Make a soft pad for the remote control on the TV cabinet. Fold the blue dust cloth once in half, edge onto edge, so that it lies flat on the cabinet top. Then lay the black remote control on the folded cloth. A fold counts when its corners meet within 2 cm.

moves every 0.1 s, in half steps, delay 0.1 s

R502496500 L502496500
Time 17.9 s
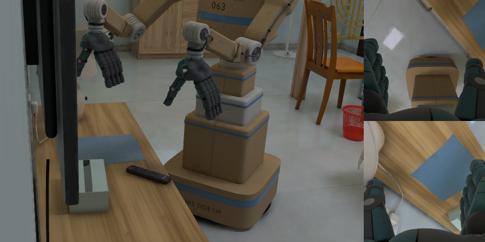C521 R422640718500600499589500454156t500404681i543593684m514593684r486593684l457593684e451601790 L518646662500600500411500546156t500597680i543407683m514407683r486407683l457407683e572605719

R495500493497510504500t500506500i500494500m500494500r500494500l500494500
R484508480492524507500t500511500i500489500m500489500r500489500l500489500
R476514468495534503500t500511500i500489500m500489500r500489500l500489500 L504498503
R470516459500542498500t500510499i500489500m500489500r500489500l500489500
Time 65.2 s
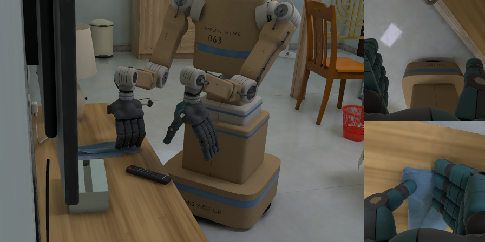C521 R456698692501600498544498410033t500470680i543528683m514528683r486528683l457528683e480649770 L519686664502600505411500545156t500597680i543407683m514407683r486407683l457407683e571643719

Rt500505500i500498500m500499500r500498500l500498500
R502502502i500499500r500499500l500499500
R503502496t500498500i500503500m500504500r500503500l500503500
R506502493t500490501i500509500m500510500r500509500l500509500
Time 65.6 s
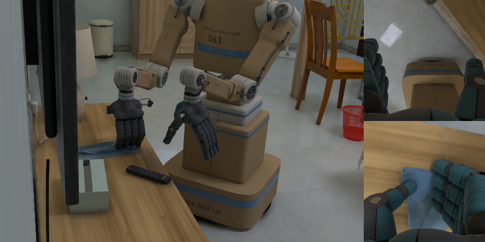C521 R456698692501600498544498410029t500472680i543527683m514527683r486527683l457527683e480649770 L519686664502600505411500546156t500597680i543407683m514407683r486407683l457407683e571643719

R508502489t500486501i500512500m500512500r500512500l500512500
R508502491t500486500m500511500r500511500l500510500
R505502497t500487500m500508500r500506500
Rt500488500m500506500
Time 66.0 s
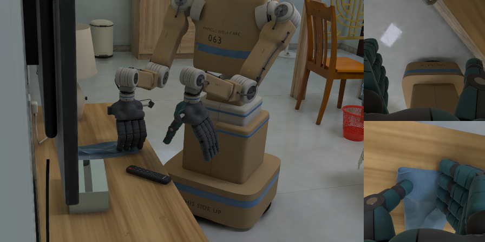C521 R457698690501600498544498410050t500462679i543538683m514538683r486538683l457538683e480648768 L519686664502600505411500546156t500597680i543407683m514407683r486407683l457407683e571643719

Rt500489501
Rt500490501
hold
Rt500493501m500502500
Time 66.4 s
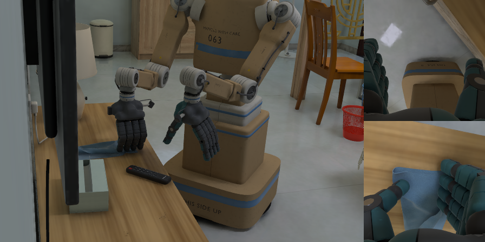C521 R457698690501600498544498410057t500456680i543539683m514539683r486539683l457539683e480648768 L519686664502600505411500545156t500597680i543407683m514407683r486407683l457407683e571643719

Rt500499500m500501500
Rt500504500i500499500m500499500r500499500l500499500
Rt500507500i500498500m500498500r500498500l500498500
hold
Ri500498500m500498500r500498500l500498500
Rt500503500i500498500m500498500r500498500l500498500
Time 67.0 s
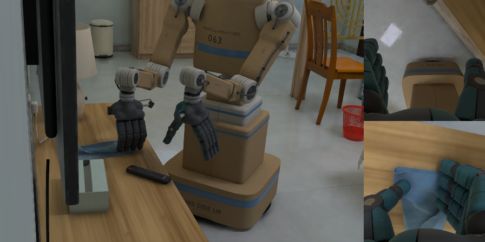C521 R456698690501600498544498410051t500460680i543537683m514537683r486537683l457537683e480648768 L519686664502600505411500546156t500597680i543407683m514407683r486407683l457407683e571643719

hold
Rt500501500
R505500497t500497501i500503501m500503501r500503501l500503501
R508500489t500487501i500514501m500514501r500514501l500514501
R511500486t500477501i500523501m500523501r500523501l500523501
R511502486t500476500i500522500m500523500r500523500l500523500
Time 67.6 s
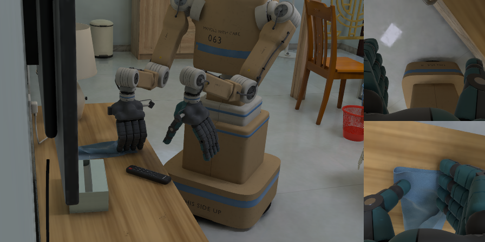C521 R457698689501600498544498410061t500456680i543543684m514543684r486543684l457543684e481647766 L519686664502600505411500545156t500597680i543407683m514407683r486407683l457407683e571643719

R509502488t500476499m500520499r500520499l500520499
R508502489t500480498i500507499m500509499r500509499l500510499
R506500493t500484498m500502499r500502499l500503499
Rm500499500l500499500
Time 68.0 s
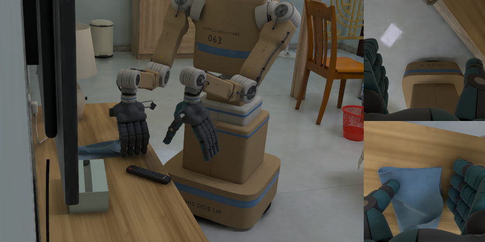C521 R459698686501600499544498410102t500435680i543563684m514563684r486563684l457563684e482646764 L519686664502600505411500545156t500597680i543407683m514407683r486407683l457407683e571643719

Rr500499500
Rt500497500
R502496500t500500501
Rt500499500r500499500
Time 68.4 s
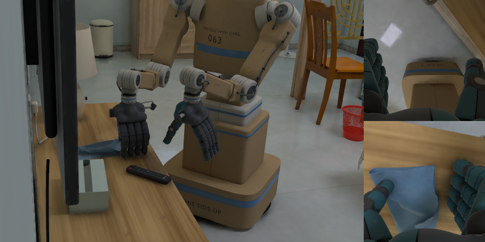C521 R459699685501600498544498410111t500426679i543562683m514562683r486562683l457562683e482646764 L519686664502600505411500546156t500597680i543407683m514407683r486407683l457407683e571644719

R502482500t500508501i500494500m500494500r500494500l500494500 L504498499
R500458500498500502500t500514501i500488500m500488500r500488500l500488500 L511498494498500502500
R489434496495500503500t500514501i500488500m500488500r500488500l500488500 L521496488
R473422490493500503500t500513500i500488500m500488500r500488500l500488500 L533494480495500503500
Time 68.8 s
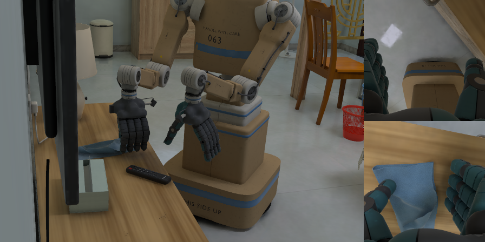C521 R459693685500600497544497410096t500433680i543555684m514555684r486555684l457555684e482646764 L520686663502600504411500545156t500597680i543407683m514407683r486407683l457407683e572644719

R453428482t500512500i500488500m500488500r500488500l500488500 L541494472493500505500
R434444472502500500500t500512500i500488500m500488500r500488500l500488500 L550496468491500504500
R423458467506500499500t500512500i500495500m500495500r500495500l500495500 L555496463491500504500
R421464467504498501500t500512500i500495500m500495500r500495500l500495500 L560496459489500504500
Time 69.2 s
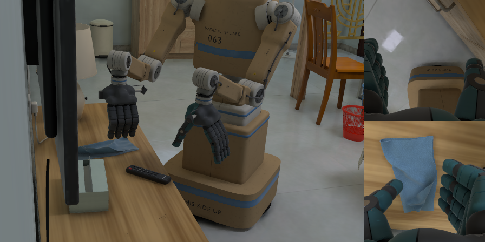C521 R446680680499600496544497410070t500446680i543541684m514541684r486541684l457541684e472638759 L530685656499600498411500546156t500597680i543407683m514407683r486407683l457407683e579647717

R421466467t500512500 L560496459491500504500
R421466467t500502500 L557494461
R419466467495500503500t500508499i500494499m500494499r500494499l500494499 L551494464
R421466469t500504500i500499500m500499500r500499500l500499500 L543496470
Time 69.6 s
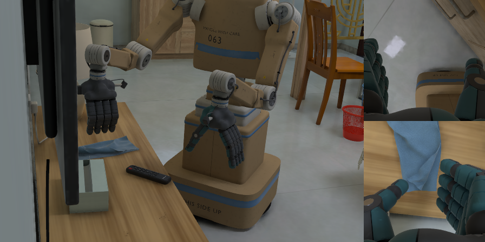C521 R428673672499600498545498411058t500455680i543538684m514538684r486538684l457538684e461622750 L542685647496600494411500546156t500597680i543407683m514407683r486407683l457407683e591649712

R430470473497498504500t500505500i500498500m500498500r500498500l500498500 L533496480
R445474478497498504500t500510498i500497499m500497499r500497499l500497499 L523496487
R468482489t500501500i500501500m500501500r500501500l500501500 L512496492
R490490500 L504496499
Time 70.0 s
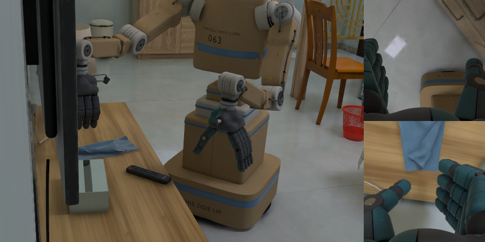C521 R413668666498600497546498411048t500461680i543535683m514535683r486535683l457535683e455604742 L548685642496600494411500546156t500597680i543407683m514407683r486407683l457407683e598648708

hold
hold
hold
hold
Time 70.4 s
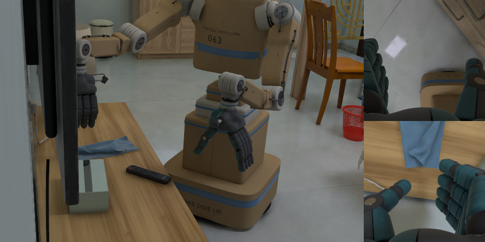C521 R413668666497600496546498411051t500460680i543537683m514537683r486537683l457537683e455602742 L548685642497600494411500546156t500597680i543407683m514407683r486407683l457407683e598648707

hold
L502494502
hold
hold
hold
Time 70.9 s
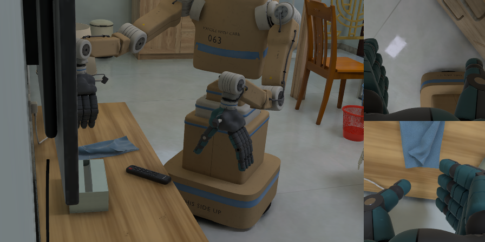C521 R413668666497600496546498411051t500460680i543537683m514537683r486537683l457537683e455602742 L548684642497600494411500546156t500597680i543407683m514407683r486407683l457407683e598648707

R505502505e504492491 L502504502
R505518505e502512490 L502520502e495518493
R503538507e498536491 L502538502e495534493
R503550507e498546491 L502548502502500498500e497544493
R501546504500500500500e498546489 L502546502e497544493
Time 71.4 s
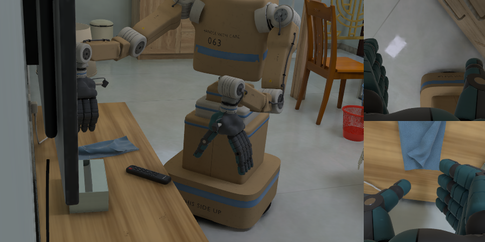C521 R413673666497600496546498411051t500460680i543537683m514537683r486537683l457537683e455608742 L548690642497600494411500546156t500597680i543407683m514407683r486407683l457407683e598652708

R502536502e496544489 L502538502e498544491
R504534503e496546491 L502536500e500544492
R504532503e495546493 L500532500e498542489
R502522502e493544492 L500524500498500502500e499540487
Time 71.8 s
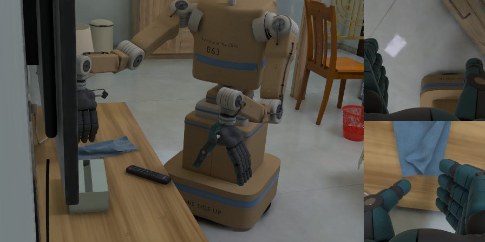C521 R413684666497600496546498411051t500460680i543537683m514537683r486537683l457537683e453622742 L549700643497600495411500546156t500597680i543407683m514407683r486407683l457407683e598663707

Re493528492 L500508498e497530485
R502494502498500500500 Le496508489
L500492500
hold
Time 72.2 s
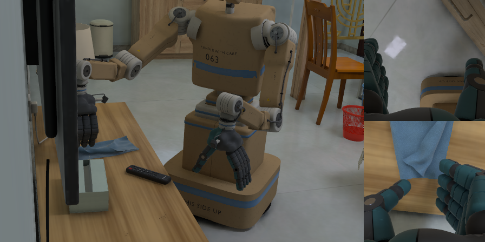C521 R413687666497600495546497411051t500460680i543537683m514537683r486537683l457537683e451631743 L548703642497600494411500546156t500597680i543407683m514407683r486407683l457407683e599670705

hold
R507518504506500499500
R509534506509500496500
R509536508507500495500
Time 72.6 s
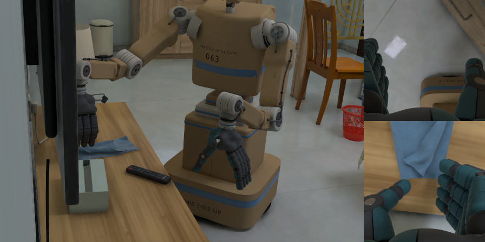C521 R413689666498600497546498411051t500460680i543537683m514537683r486537683l457537683e452630742 L548703642497600494411500546156t500597680i543407683m514407683r486407683l457407683e599669705

R505526507
R505520505
R503516505
R503508505
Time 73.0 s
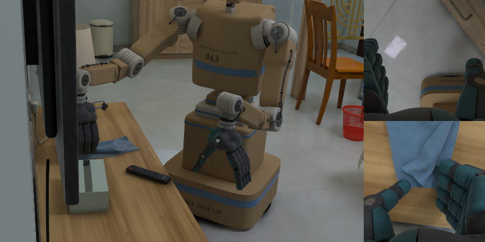C521 R414696667500600501546500411051t500460680i543537683m514537683r486537683l457537683e453628740 L548703642497600494411500546156t500597680i543407683m514407683r486407683l457407683e599669705

hold
hold
hold
R503496505
R503498505
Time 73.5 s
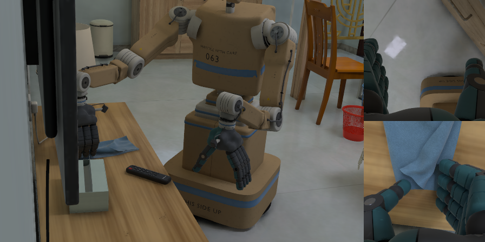C521 R414698667500600500546500411051t500460680i543537683m514537683r486537683l457537683e453629740 L548703642497600494411500546156t500597680i543407683m514407683r486407683l457407683e599669705

R503500505
R505500505
R505498505
R503500505
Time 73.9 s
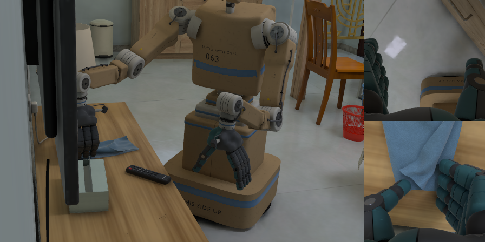C521 R414699667500600500546500411051t500460680i543537683m514537683r486537683l457537683e454629740 L548703642497600494411500546156t500597680i543407683m514407683r486407683l457407683e599669705

hold
hold
hold
Rt500497500i500503500m500504500r500504500l500503500
R502500511t500490500i500509500m500511500r500511500l500509500
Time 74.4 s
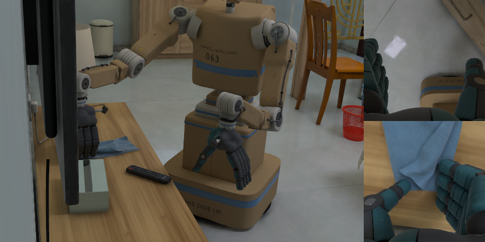C521 R414699667500600500546501411051t500460680i543537683m514537683r486537683l457537683e454628739 L548703642497600494411500546156t500597680i543407683m514407683r486407683l457407683e599669705

R499500514t500487500i500510500m500514500r500514500l500510500
R497500516t500486500m500509500r500513500
R497500514t500487500m500507500r500511500
hold
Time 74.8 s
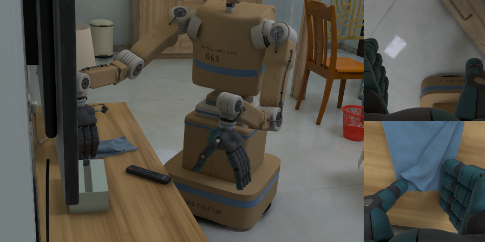C521 R413699668500600500546500411071t500450680i543547683m514547683r486547683l457547683e453631742 L548703642497600494411500546156t500597680i543407683m514407683r486407683l457407683e599669705

hold
Rt500502500m500500501r500501500
Rt500509500i500497500m500497500r500498500l500497500
R503492505t500514499i500495500m500495500r500495500l500495500
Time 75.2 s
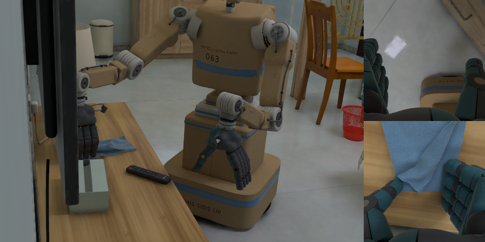C521 R413699669500600500546500411079t500444680i543549683m514549683r486549683l457549683e452631742 L548703642497600494411500546156t500597680i543407683m514407683r486407683l457407683e599669705

R503480505t500515499i500494500m500494500r500494500l500494500
R501466504
R501458504t500496501i500502500m500502500r500502500l500502500
R503496505i500504500m500504500r500504500l500504500
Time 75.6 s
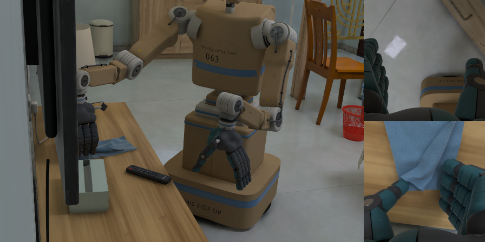C521 R413696669500600500546500411060t500457679i543543683m514543683r486543683l457543683e452631742 L548703642497600494411500546156t500597680i543407683m514407683r486407683l457407683e599669705

Rt500492501
hold
hold
hold
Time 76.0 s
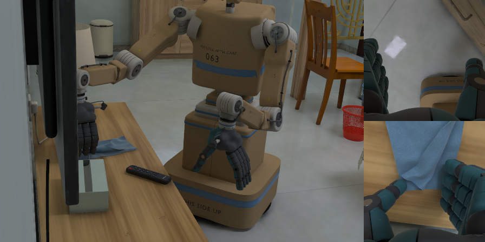C521 R413696669500600500546500411070t500451680i543547683m514547683r486547683l457547683e452631742 L548703642497600494411500546156t500597680i543407683m514407683r486407683l457407683e599669705

R505478507t500501500i500499500m500499500r500499500l500499500
R508462510t500507500i500493500m500493500r500493500l500493500
R513462515498508500500t500512500i500488500m500488500r500488500l500488500
R518474522500518500500t500512500i500488500m500488500r500488500l500488500
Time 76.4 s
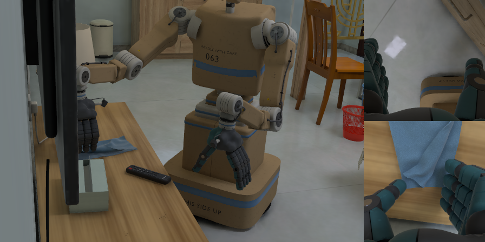C521 R413692670500600500546500411068t500451680i543546683m514546683r486546683l457546683e451632743 L548703642497600494411500546156t500597680i543407683m514407683r486407683l457407683e599669705

R520488531500528500500t500512500i500488500m500488500r500488500l500488500
R526494534500534500500t500512500i500488500m500488500r500488500l500488500
R529500539500536500500t500512500i500488500m500488500r500488500l500488500
R529500537498534498500t500512500i500488500m500488500r500488500l500488500
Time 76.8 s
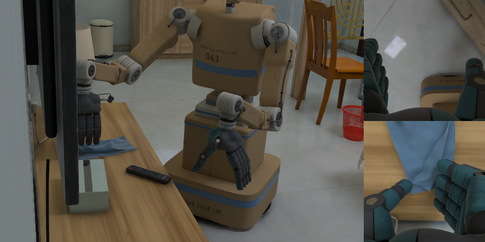C521 R418689676499600499528499404041t500464681i543531683m514531683r486531683l457531683e451639750 L548703642497600494411500546156t500597680i543407683m514407683r486407683l457407683e599669705

R527500536498534498500t500502500i500499500m500499500r500499500l500499500
R524498534500530498500t500506498i500498499m500498499r500498499l500498499
R516498520500518498500t500503500i500498500m500498500r500498500l500498500
R505498507t500505500i500496500m500496500r500496500l500496500
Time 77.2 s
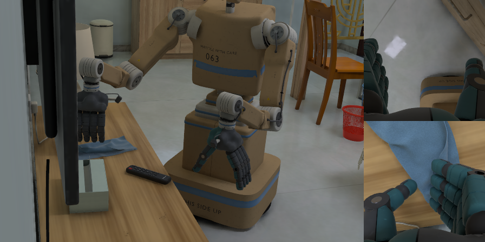C521 R424689683499600497504498400025t500472680i543523683m514523683r486523683l457523683e451647758 L548703642497600494411500546156t500597680i543407683m514407683r486407683l457407683e599669705

Ri500496500m500496500r500496500l500496500
Rt500502500i500501500m500501500r500501500l500501500
Rt500507497i500498499m500498499r500498499l500498499
R502498502t500502500i500498500m500498500r500498500l500498500
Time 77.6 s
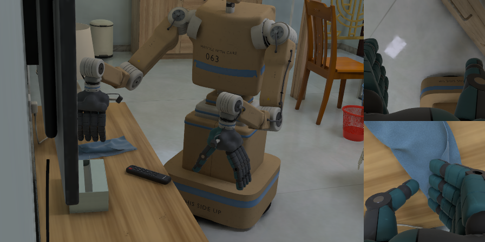C521 R424689684500600498501498400018t500476680i543520683m514520683r486520683l457520683e451648759 L548703642497600494411500546156t500597680i543407683m514407683r486407683l457407683e599669705

R504510503t500504500i500496500m500496500r500496500l500496500
R505524503498500502500t500502501i500497501m500497501r500497501l500497501
R505526503496500501500t500503501i500496501m500496501r500496501l500496501
R505520503496500499500t500504500
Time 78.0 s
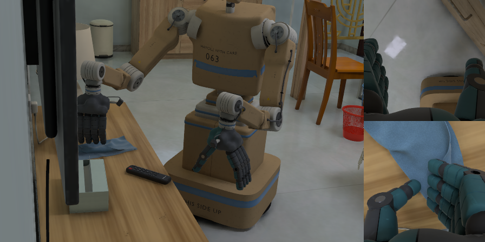C521 R425693684500600497501497400011t500480680i543516683m514516683r486516683l457516683e452649760 L548703642497600494411500546156t500597680i543407683m514407683r486407683l457407683e599669705

R505516503496500499500t500502500i500499500m500499500r500499500l500499500
R504514503t500506498i500497499m500497499r500497499l500497499
R502508502t500501500i500499500m500499500r500499500l500499500
Rt500502499i500498499m500498499r500498499l500498499
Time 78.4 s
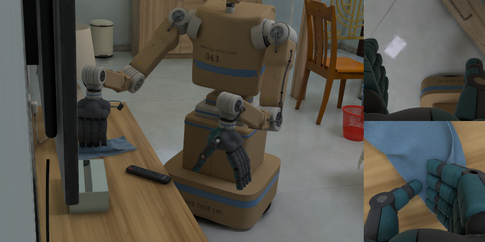C521 R425698684500600495501495400003t500484679i543513683m514513683r486513683l457513683e453652762 L548703642497600494411500546156t500597680i543407683m514407683r486407683l457407683e599669705

Rt500503499i500498499m500498499r500498499l500498499
hold
hold
Rt500501500i500499500m500499500r500499500l500499500
R502498502
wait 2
